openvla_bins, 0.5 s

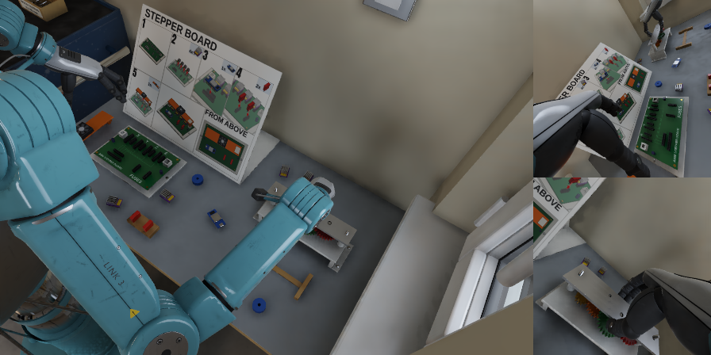R 94 75 796, -7 56 83, 57 -66 49, 41, tips 16 21 124, 21 76 125, 5 77 126. L -389 -174 835, -7 58 81, -95 22 -24, 96, tips 15 12 123, 21 -106 124, 4 -106 125. Base. Camera 786, 7 -58 -81

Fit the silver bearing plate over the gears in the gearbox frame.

128 128 128 128 128 128 144 128 121 129 128 134 128 128 133 128 128 128 128 128 128 128 255 128 128 128 128 128 128 128 128 128 128 128 128
